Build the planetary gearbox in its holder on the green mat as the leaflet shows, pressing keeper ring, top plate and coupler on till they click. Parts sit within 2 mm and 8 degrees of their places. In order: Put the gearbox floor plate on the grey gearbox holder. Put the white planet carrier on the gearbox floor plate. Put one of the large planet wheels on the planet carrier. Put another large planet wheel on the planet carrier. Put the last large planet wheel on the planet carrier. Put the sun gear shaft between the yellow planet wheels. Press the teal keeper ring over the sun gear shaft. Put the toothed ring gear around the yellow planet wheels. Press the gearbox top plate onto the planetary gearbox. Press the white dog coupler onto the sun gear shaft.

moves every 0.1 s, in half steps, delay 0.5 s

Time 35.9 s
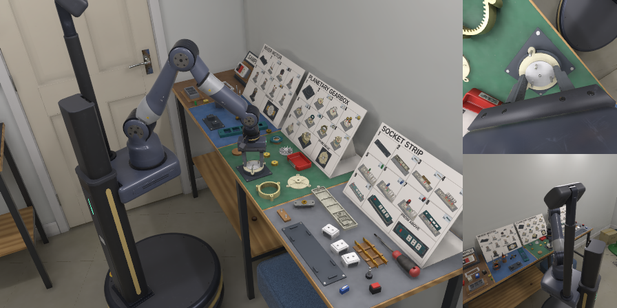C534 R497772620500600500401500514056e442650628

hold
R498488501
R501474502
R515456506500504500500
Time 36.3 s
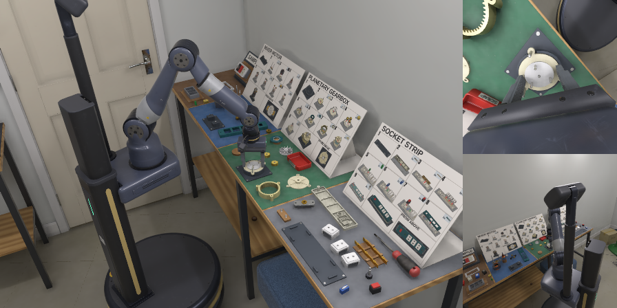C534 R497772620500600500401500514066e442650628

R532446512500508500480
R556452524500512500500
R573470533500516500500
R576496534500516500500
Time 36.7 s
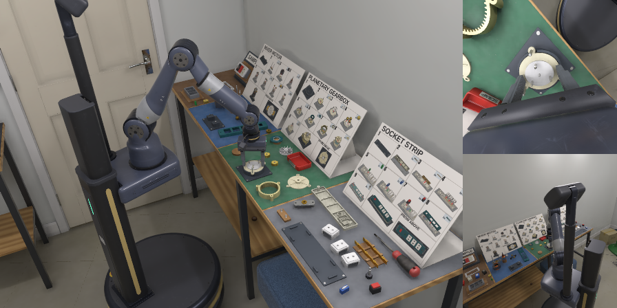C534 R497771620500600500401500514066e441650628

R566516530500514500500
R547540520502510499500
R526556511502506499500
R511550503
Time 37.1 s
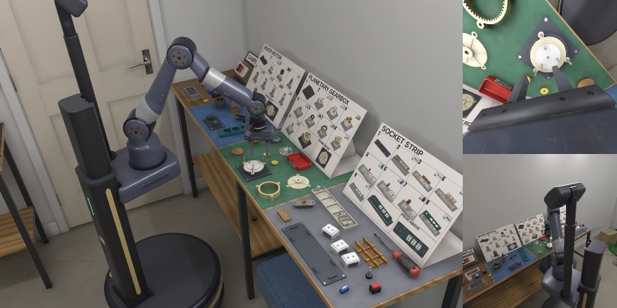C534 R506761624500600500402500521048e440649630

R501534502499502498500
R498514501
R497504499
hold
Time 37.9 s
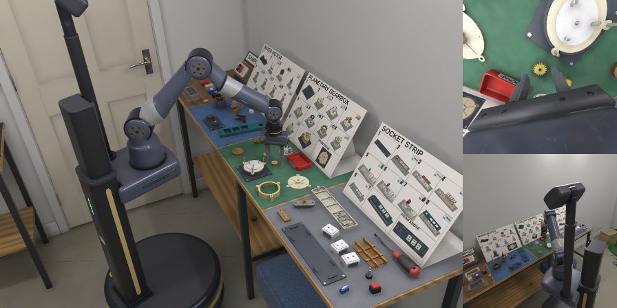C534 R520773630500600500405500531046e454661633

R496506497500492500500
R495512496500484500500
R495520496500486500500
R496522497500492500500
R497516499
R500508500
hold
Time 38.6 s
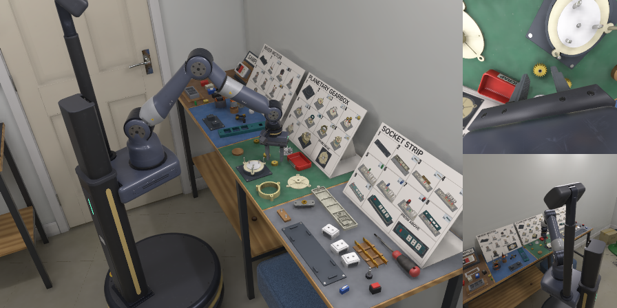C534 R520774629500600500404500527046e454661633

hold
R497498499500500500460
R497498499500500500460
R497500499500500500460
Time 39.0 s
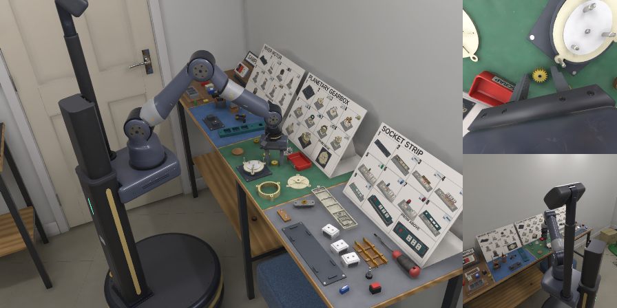C534 R520778629500600500402500522046e456663632

R500500500500500500463
hold
hold
hold
hold
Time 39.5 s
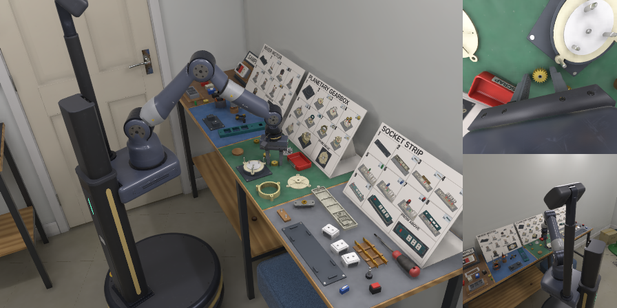C534 R520778629500600500402500522037e456664632

R497484499
R497466499
R492438498500498500500
R484418491500494500500
R462416475500488500500
R439430460500480500500
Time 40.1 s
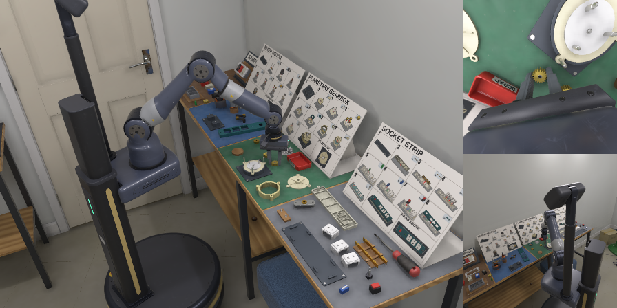C534 R520778629500600500402500522028e456664632

R424454453500476500500
R419478448500474500500
R434510459500478500500
R455536472500486500500
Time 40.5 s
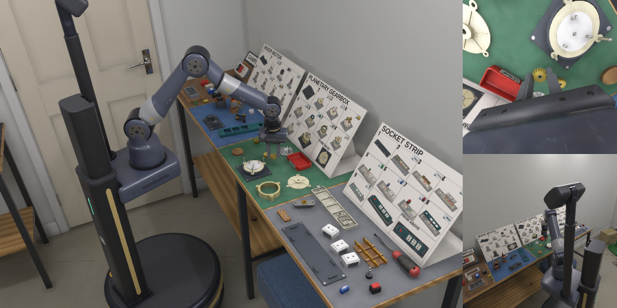C534 R518766628500600500402500520028e450657632

R476542486498492501500
R490534494
R497518499500500500500
hold
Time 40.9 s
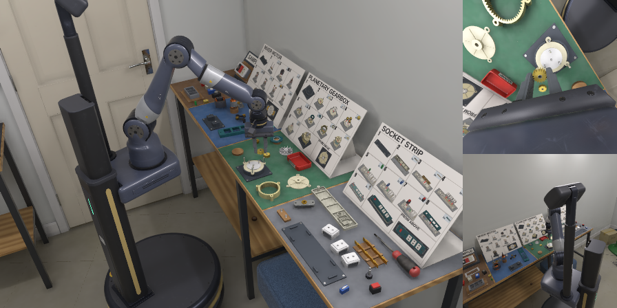C534 R503756618500600500400500503028e436646628

hold
hold
hold
hold
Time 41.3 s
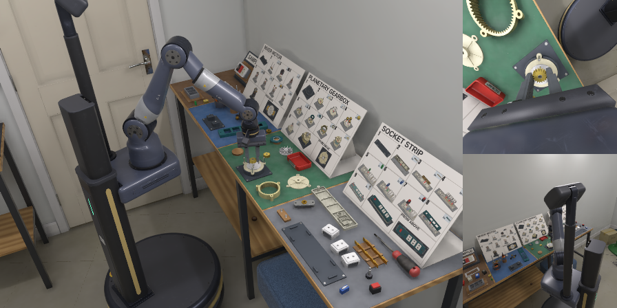C534 R497763614500600500400500496028e436646626

hold
R499504498
R499510498
R499512498
R498512501
R498516501
R498520501
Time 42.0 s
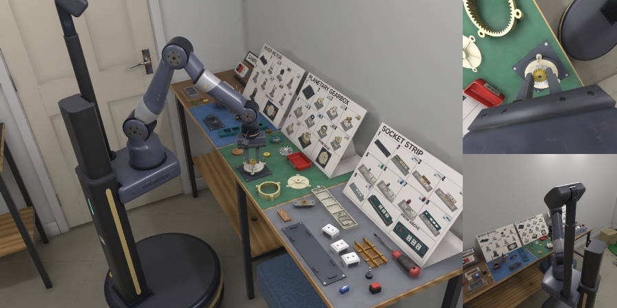C534 R497764614500600500400500496028e437647626

R497518499
R499516498
hold
R500502500
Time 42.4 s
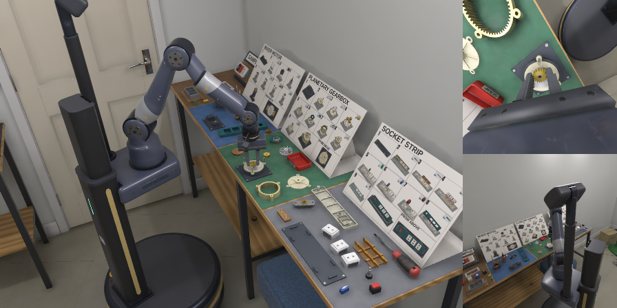C534 R497767614500600500400500496028e438648626

hold
hold
R498502501500500500515
R498502501500500500509
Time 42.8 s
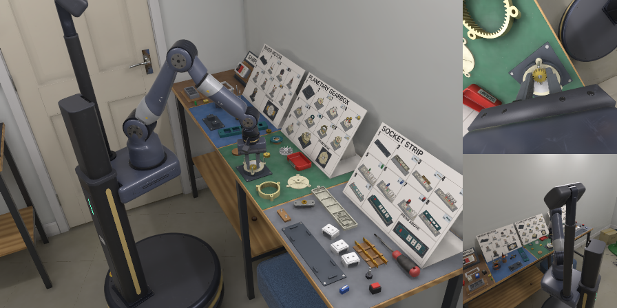C534 R497770614500600500400500496028e440649625

hold
hold
hold
hold
R500484500
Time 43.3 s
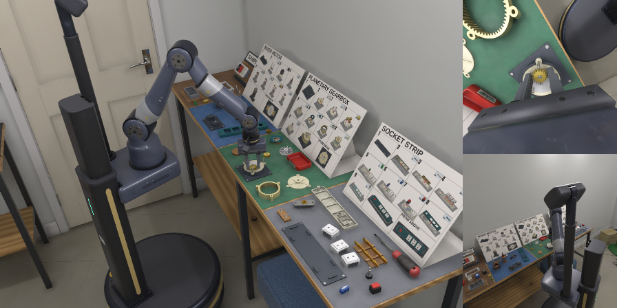C534 R497771614500600500400500496038e441650625

R502470504
R507456517500498500500
R515452533500494500509
R526472556500490500500
R536498578500488500500
R543518591500486500500
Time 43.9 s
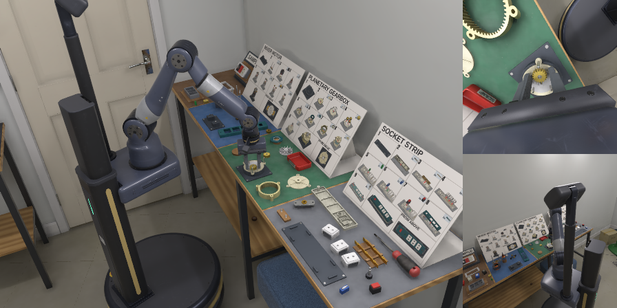C534 R497770614500600500400500496037e440649625

R545526591500484500500
R539530579502486499500
R529532562502490499500
R518530538502494499500
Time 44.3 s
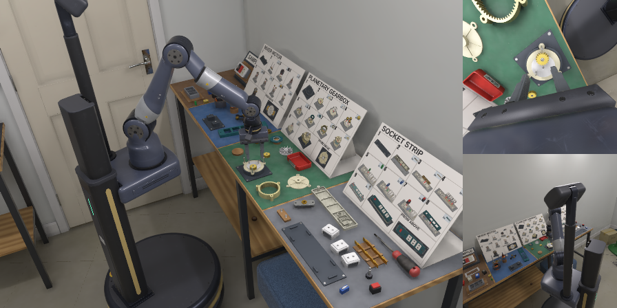C534 R500761621500600500400500492046e437647629

R509528516
R501518502
hold
hold
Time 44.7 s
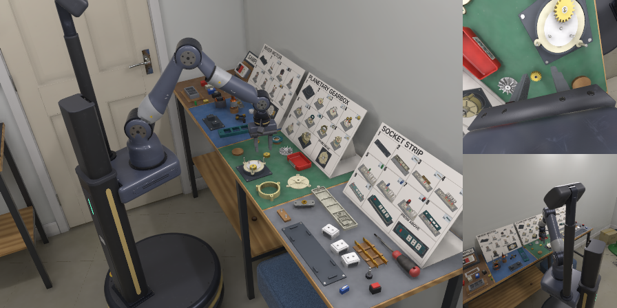C534 R510767640500600500402500481046e446653638

R497498499
hold
hold
hold
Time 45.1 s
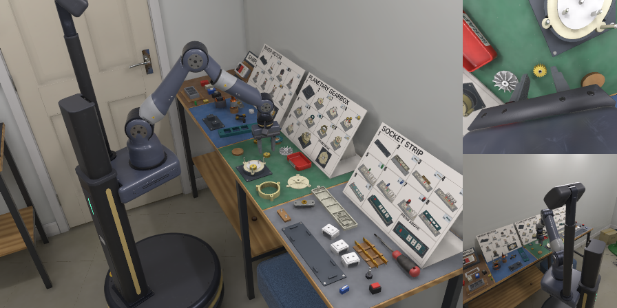C534 R513773645500600500402500479046e450657641

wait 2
R500508500
R500516500
R500520500
R498518501
R498514501
R498508501
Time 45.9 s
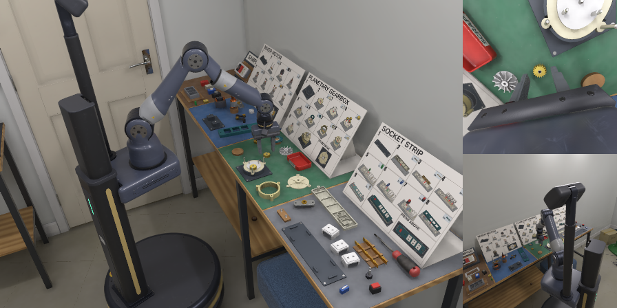C534 R512773645500600500402500479046e450657641

hold
R499500498
R499498498500500500460
R499498498500500500460
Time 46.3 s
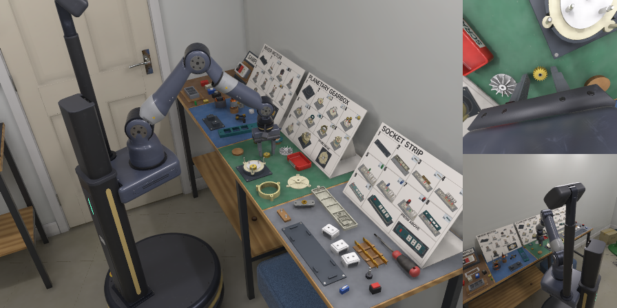C534 R513777645500600500402500479046e452659641

R498498501500500500460
R498498501500500500466
hold
R499498498
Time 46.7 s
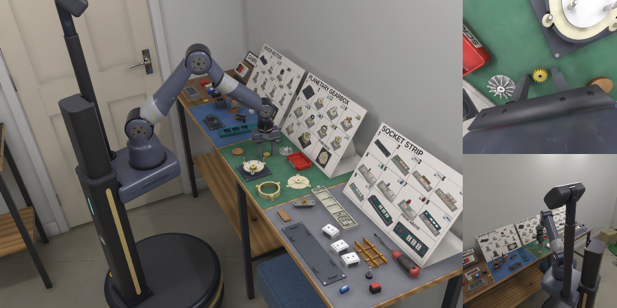C534 R513778646500600500402500479046e453660641

hold
hold
hold
R497484499
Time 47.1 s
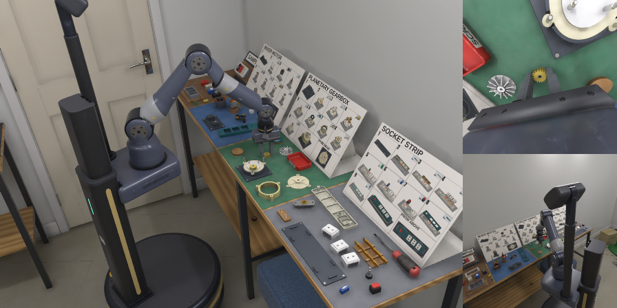C534 R513778646500600500402500479028e453660641

R495466496500496500500
R483444482500488500500
R466434464500478500500
R447446440500464500500
R431466424500452500500
R431480424500452500500
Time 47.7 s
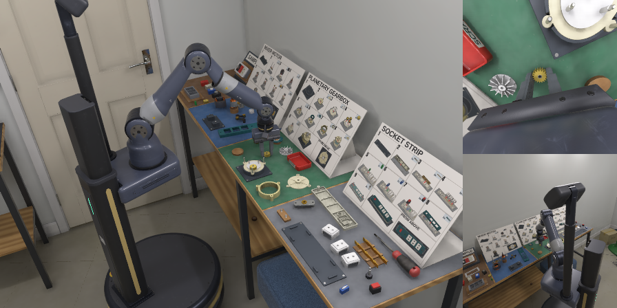C534 R513776645500600500402500478028e452659641

R441488434498458501500
R463502457498474501500
R482514480500488500500
R493512492500494500500
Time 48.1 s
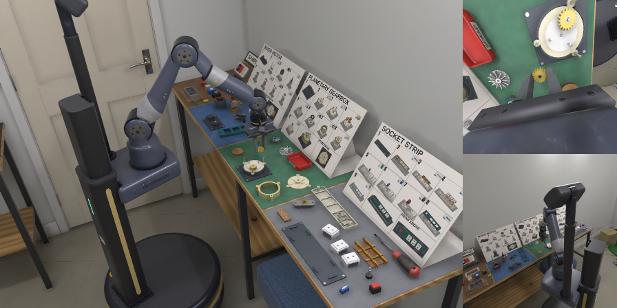C534 R504764636500600500409500458028e442650637

hold
hold
hold
hold
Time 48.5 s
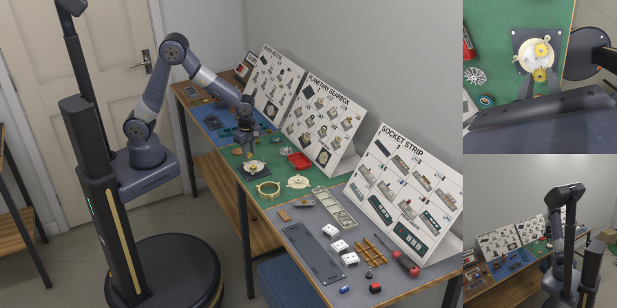C534 R493763624500600500423500436028e434644631

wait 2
R500504500
R501510502
R501510502
R500510500
R499514498
R497520499
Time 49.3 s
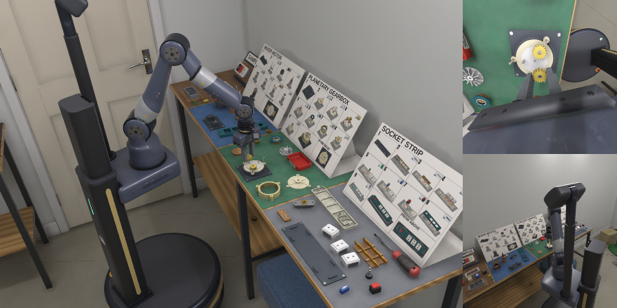C534 R493764623500600500424500435028e434645630

R498520501
R498522501
R500508500
hold
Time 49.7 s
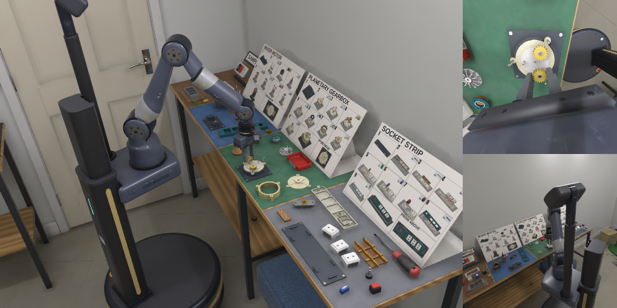C534 R493767623500600500424500435028e436646630

hold
R500502500500500500515
R500502500500500500509
hold
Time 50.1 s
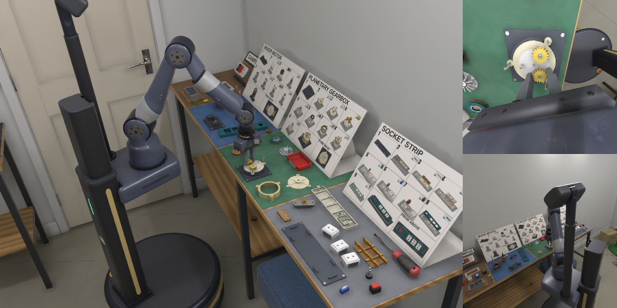C534 R493770623500600500424500435028e438647630

hold
hold
hold
R498484501
R496468505
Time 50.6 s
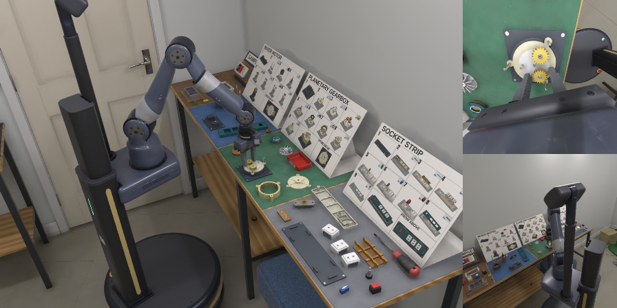C534 R493771623500600500424500435039e439648630

R491456521499498498500
R485454543500494500509
R473468576500488500500
R465486603500482500500
R459496621500480500500
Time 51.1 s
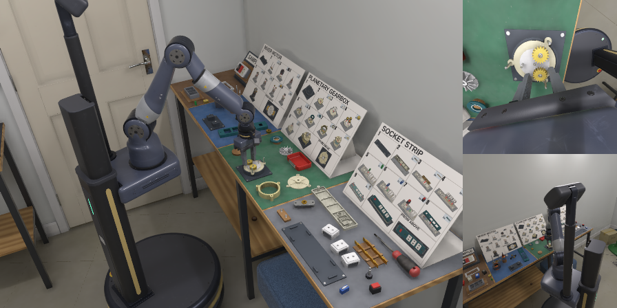C534 R493769623500600500424500435037e438647630

R456500629500480500500
R455500630501480502500
R456500631501478502500
R455500630503478501500
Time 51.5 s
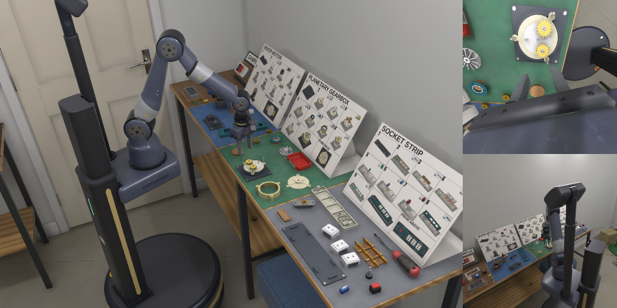C534 R489761636500600500429500430046e430642635

R456500629503480501500
R456500629503480501500
R456502631501480502500
R456500629501480502500
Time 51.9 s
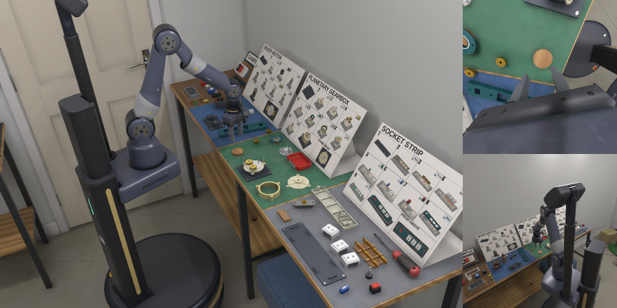C534 R480761664500600499440499420046e425640646

R456500631503478501500
R456500629503478501500
R456502631503480501500
R456500629502480499500
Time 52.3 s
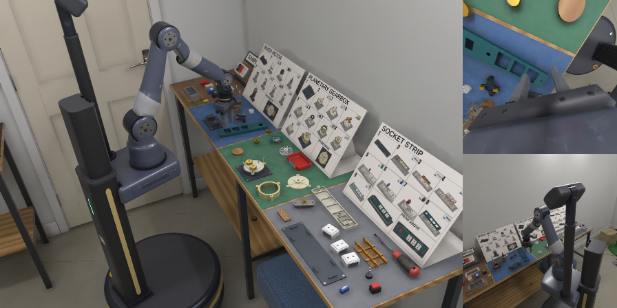C534 R471761692500600499454499411046e422641658

R458500628500478500500
R456500629501478502500
R456500629503480501500
R457500630503480501500
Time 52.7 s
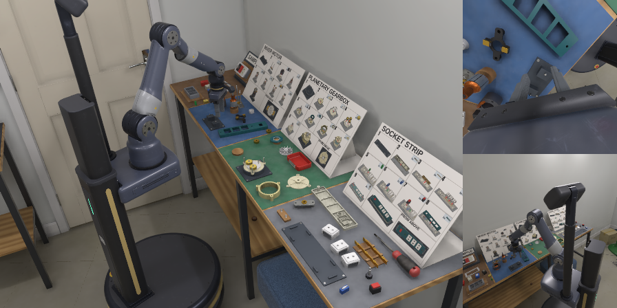C534 R461761721500600499469499405046e420645672

R458502628503480501500
R459504621503480501500
R463508607502482499500
R472530582500486500500
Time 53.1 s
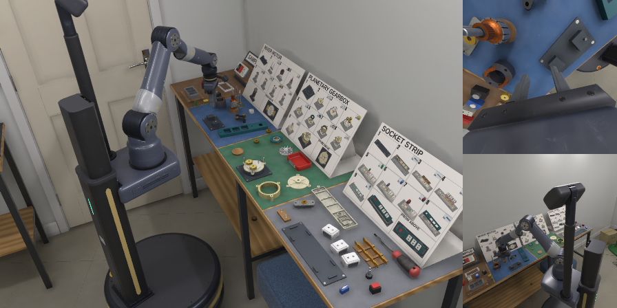C534 R452761749500600499484499401046e417653687

R483548553501490502500
R493548524
R497534506
R500518500502500499500
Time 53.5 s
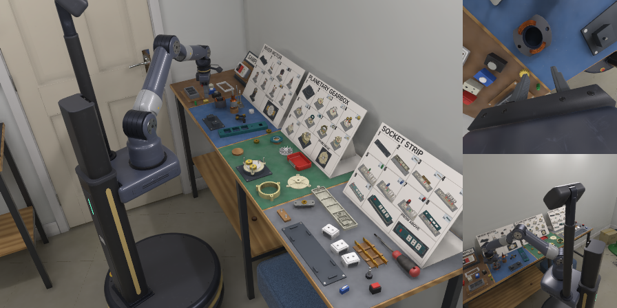C534 R443762777500600500499500400046e414667703

hold
hold
hold
hold
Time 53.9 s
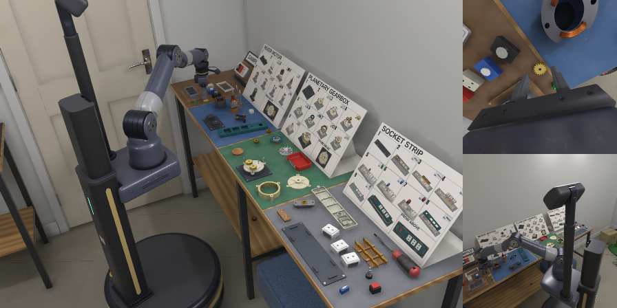C534 R440771787500600499505499400046e413681713

R500498496
R501496493
hold
hold
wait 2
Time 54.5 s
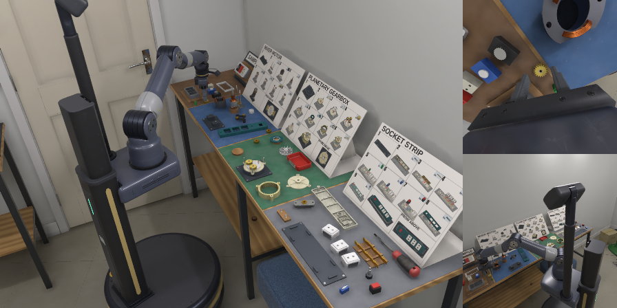C534 R440773787500600500505500400046e413682713

hold
hold
R501498497500500500495
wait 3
R499502498
R499510498
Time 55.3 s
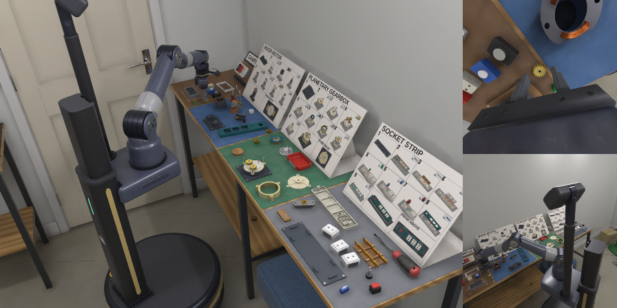C534 R440773787500600500505500400046e413682713

R499518498
R501520497502502499500
R501516497
R501508497
R499504498
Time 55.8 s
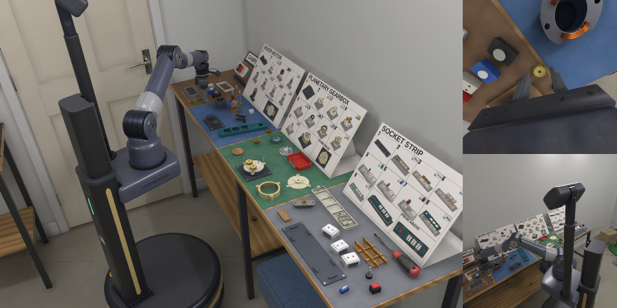C534 R440773787500600500505500400041e413682713

hold
hold
R501496497500500500460
hold
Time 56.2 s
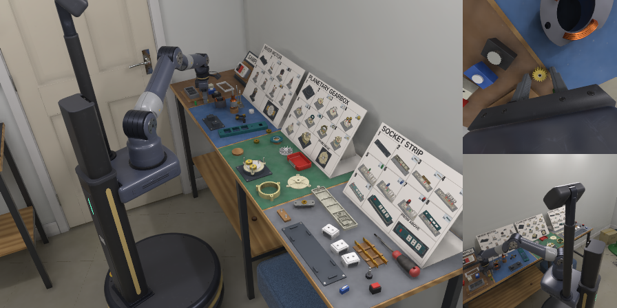C534 R440777787500600500504500400041e414684714

hold
hold
hold
hold
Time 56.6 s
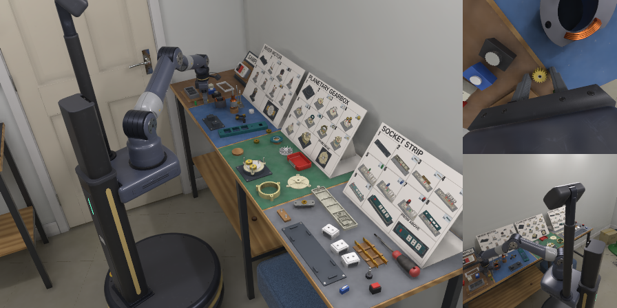C534 R440778787500600500504500400041e414684714

R499484498
R500466496
R505438484
R511422466
R522428440500498500500
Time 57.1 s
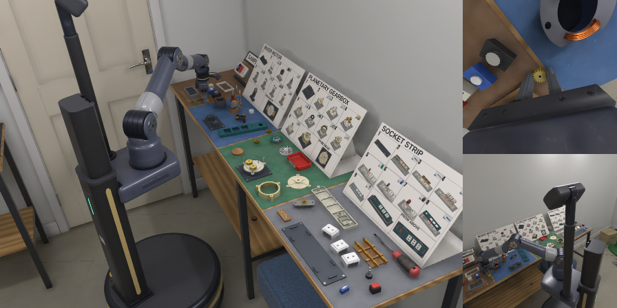C534 R441778787500600500504500400028e414684714

R534448413
R544472389498498501500
R548490376498496501500
R551498367500496500500
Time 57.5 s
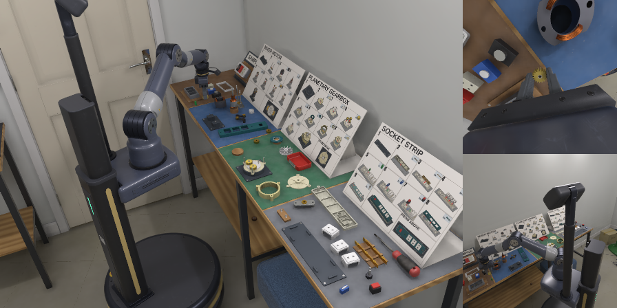C534 R441769785501600500504500400028e413680712

R549500368
R550500370500498500500
R551500367497496499500
R550500370497496499500
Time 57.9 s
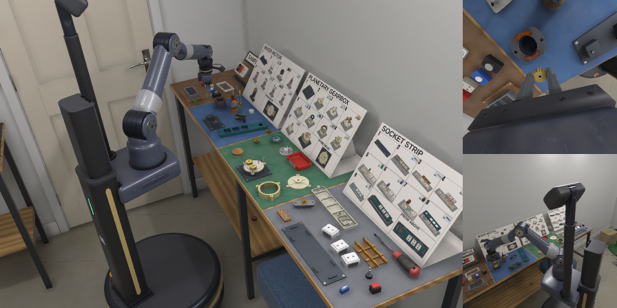C534 R449760765500600500506500400028e415663699

R550500370
R552500369500496500500
R551500372
R550500370499496498500
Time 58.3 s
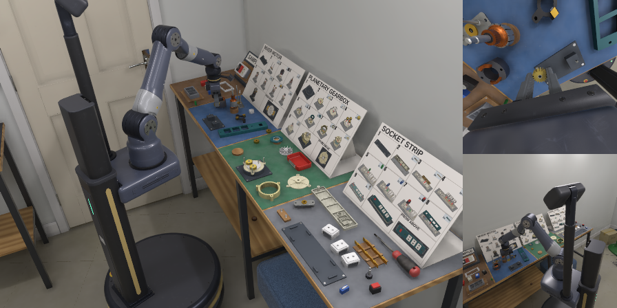C534 R460760736500600501508501400028e419651683

R550500370
R552500369499498498500
R553502371499496498500
R553502371
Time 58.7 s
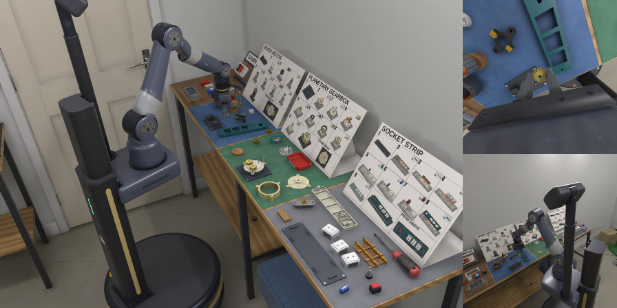C534 R470760708499600501511501401028e422645669

R552500369497498499500
R552500369498496501500
R552502369
R552502374499496498500
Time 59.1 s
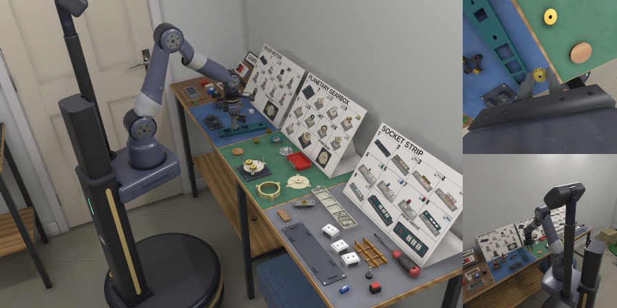C534 R481760680500600501513501401028e426642656

R549502377
R543500395497498499500
R533502418497498499500
R522510449
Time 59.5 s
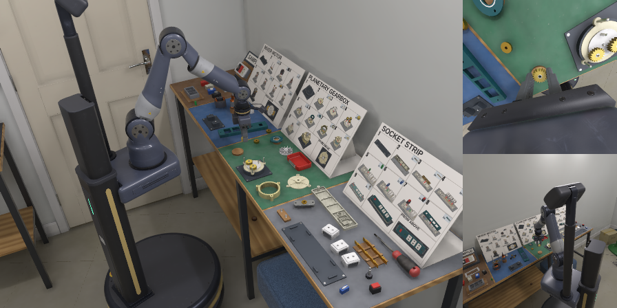C534 R491761651499600501516501401028e431643644

R512516475
R505512493
hold
hold
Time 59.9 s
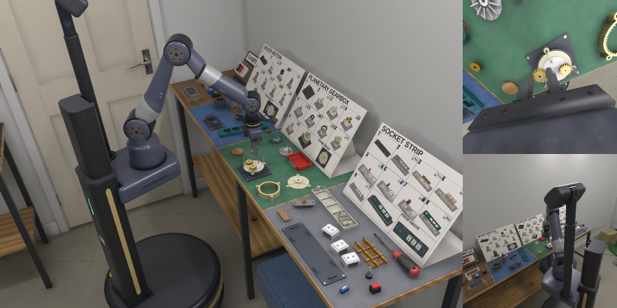C534 R501761627500600500518500402028e437646633

hold
hold
hold
R497500504
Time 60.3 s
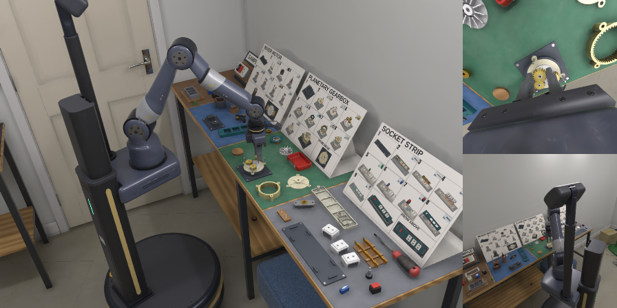C534 R503764622500600500518500402028e440649629

hold
hold
hold
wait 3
R499502498
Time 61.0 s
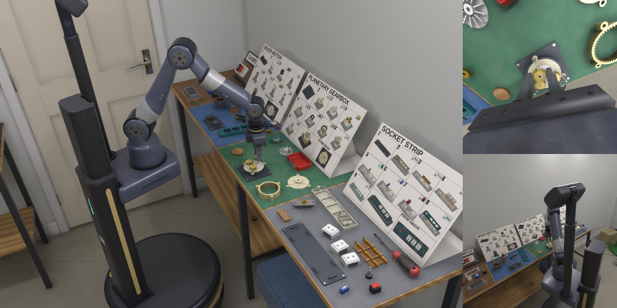C534 R503764622500600500518500402028e440649630

R499508498
R498510501
R498512501
R498516501
R499520498
R499518498
R500514500
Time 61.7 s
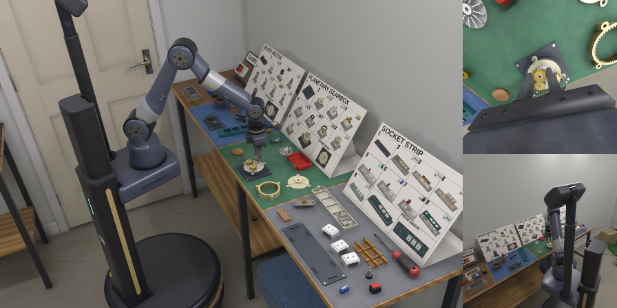C534 R503765622500600500518500402028e441649630

R498508501
hold
hold
R498502501500498500515
